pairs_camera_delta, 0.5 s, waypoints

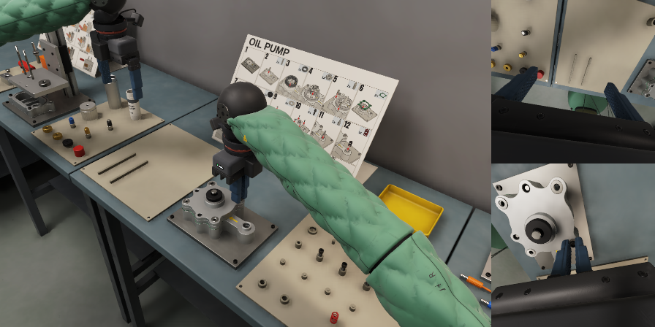R -13 65 792, -3 79 61, 66 -44 61, 9. L -293 -184 891, -3 79 61, 77 41 -49, 110. Base. Camera 1388, 3 -79 -61

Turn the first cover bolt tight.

R: position x=+0 y=+0 z=+0 rotation rx=-0.1 ry=-0.2 rz=-0.3 grip=+8 | L: position x=+0 y=+0 z=+0 | base forward=+0 left=+0 turn_left=+0.0
